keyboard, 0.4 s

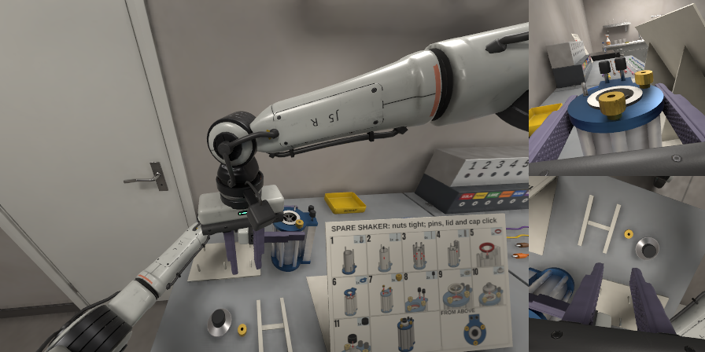R -37 329 231, 0 100 0, -97 0 -25, 36. L 95 374 398, 100 0 1, 1 0 -100, 100. Base. Camera 538, 0 48 88, 100 0 0

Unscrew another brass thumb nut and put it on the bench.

R> d20 r50 w49 e45 x4 L> x10
